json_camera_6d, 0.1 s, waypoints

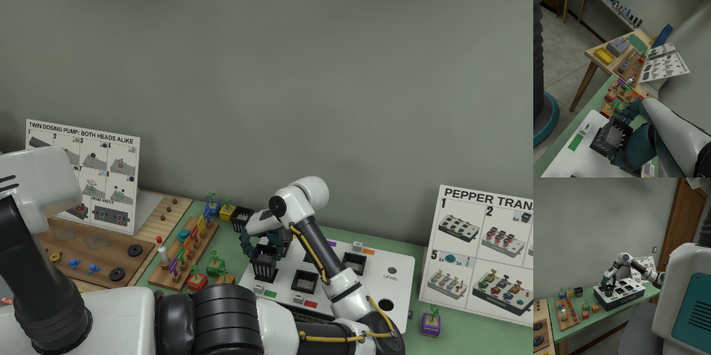R -7 182 1110, 5 78 62, -95 -16 28, 51, tips 15 12 124, 24 79 125, 6 79 125, -10 42 56, -22 42 51. Base. Camera 997, -6 -78 -63
{"arm": {"position": [-0.007, 0.182, 1.110], "rotation": [-0.315, 0.605, -0.731, -0.948, -0.158, 0.278], "gripper": 0.051, "thumb": [0.015, 0.012, 0.124], "index": [0.024, 0.079, 0.125], "middle": [0.006, 0.079, 0.125], "ring": [-0.010, 0.042, 0.056], "little": [-0.022, 0.042, 0.051]}, "base": [0.000, 0.000, 0.000]}

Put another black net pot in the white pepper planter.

{"arm": {"position": [-0.005, 0.212, 1.134], "rotation": [-0.348, 0.605, -0.716, -0.936, -0.182, 0.301], "gripper": 0.037, "thumb": [0.016, 0.027, 0.122], "index": [0.023, 0.071, 0.124], "middle": [0.006, 0.071, 0.123], "ring": [-0.011, 0.042, 0.056], "little": [-0.022, 0.042, 0.050]}, "base": [0.000, 0.001, 0.000]}
